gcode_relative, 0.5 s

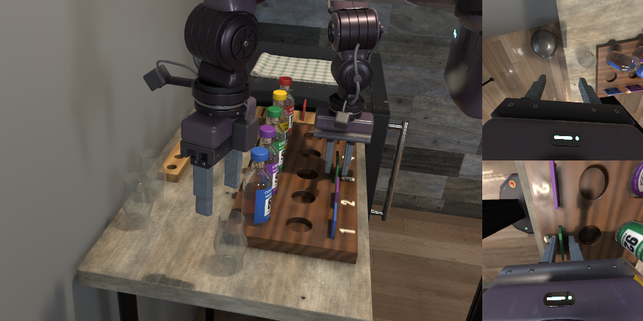R 310 -20 909, 0 0 -100, 100 1 0, 23. L 474 353 1056, 0 0 -100, -27 -96 0, 66. Base. Camera 351 894 1414, 15 -86 -49, -98 -19 4

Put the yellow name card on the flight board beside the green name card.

T1 G91 G1 X-0.3 Y0.1 Z5.4
